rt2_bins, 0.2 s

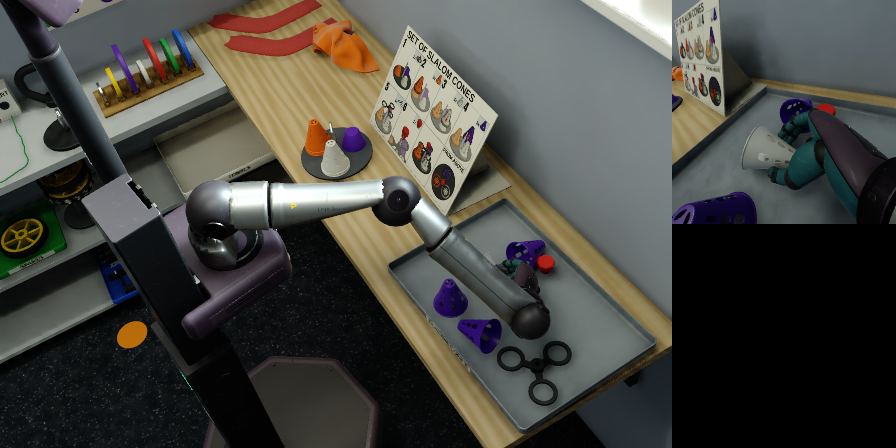R 519 -302 33, -10 74 -67, 99 14 0, 43, tips 15 14 124, 23 75 125, 7 70 126, -10 41 61, -21 40 55. Base. Camera -191 -992 1434, 29 58 -76, 79 -60 -16

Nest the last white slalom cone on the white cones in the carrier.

0 128 128 136 127 128 128 181 128 128 128 128 128 128 128 128 128 128 128 128 128 128 128 128 128 128
